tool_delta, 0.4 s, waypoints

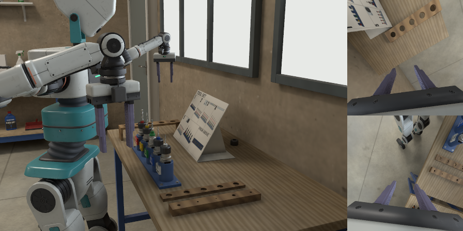R -154 286 846, 0 100 0, 85 0 53, 64. L -54 281 2053, 1 99 14, -100 0 6, 64. Base. Camera 580, 0 24 97, 100 1 0

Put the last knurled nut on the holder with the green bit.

R499499501500500500500 L500500500500500500500 B502500359
